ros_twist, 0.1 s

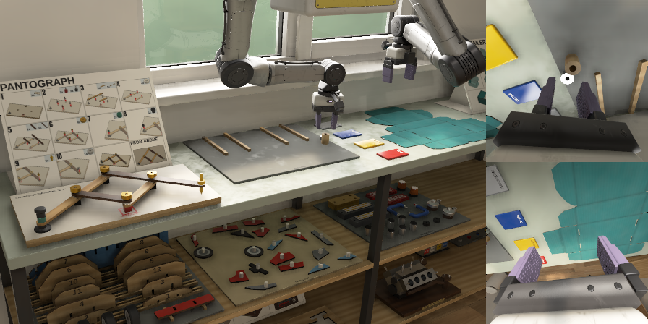R 165 -447 189, 0 0 -100, 0 -100 0, 94. L 162 -140 62, 0 1 -100, 50 87 1, 38. Base. Camera -1130 929 600, 80 -47 -38, -50 -87 2

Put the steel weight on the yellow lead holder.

right_twist: {linear: {x: 0.000, y: 0.000, z: 0.000}, angular: {x: 0.00, y: 0.00, z: 0.00}}
right_gripper: {position: 0.094}
left_twist: {linear: {x: 0.006, y: 0.004, z: -0.030}, angular: {x: 0.00, y: 0.00, z: 0.00}}
left_gripper: {position: 0.038}
cmd_vel: {linear: {x: 0.000, y: 0.000}, angular: {z: 0.00}}
